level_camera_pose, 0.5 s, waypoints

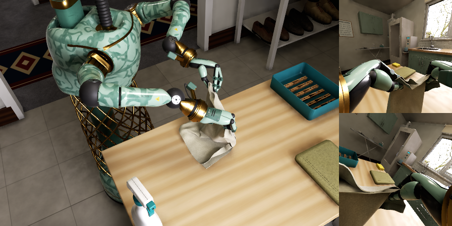R 136 684 558, 40 91 10, 85 -33 -42, 0, tips 11 35 106, 14 46 106, 5 38 53. L 102 639 686, 22 64 -74, -97 23 -10, 0, tips 12 -31 106, 21 -38 104, 6 -41 106. Camera 1626, -4 73 68, 100 6 0
R534671389540591510585467458000t500500500i500500500m500500500 L525660421522564426403523490000t500500500i500500500m500500500

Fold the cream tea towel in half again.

R539662389530595499595470491001t503523491i504478490 L524661424523563426403522489000t503477490i496508496m497511494
